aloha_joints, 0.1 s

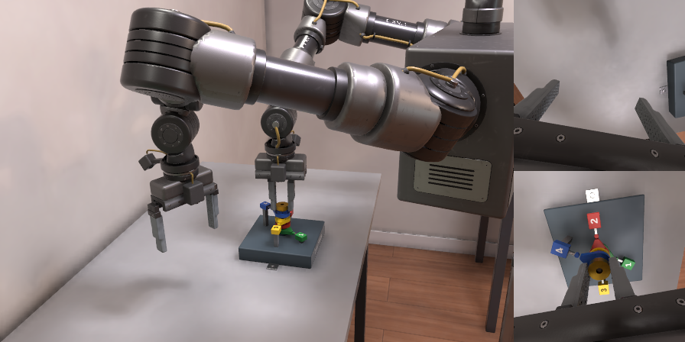R joints 108 -13 -117 97 -57 14 -89, 428 63 111, 0 0 -100, -95 -33 0, 29. L joints 118 45 -127 114 -67 11 -41, 481 340 163, 0 0 -100, -28 -96 0, 110. Torso joints 708. Camera -90 982 626, 50 -78 -38, -85 -52 -5
[2.055, 0.777, -2.217, 1.985, -1.167, 0.196, -0.715, 1.00, 1.882, -0.233, -2.045, 1.685, -0.999, 0.240, -1.559, 0.26, 0.708]

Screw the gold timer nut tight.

[2.055, 0.777, -2.217, 1.985, -1.167, 0.195, -0.715, 1.00, 1.825, -0.212, -1.972, 1.666, -1.100, 0.207, -1.049, 0.00, 0.708]
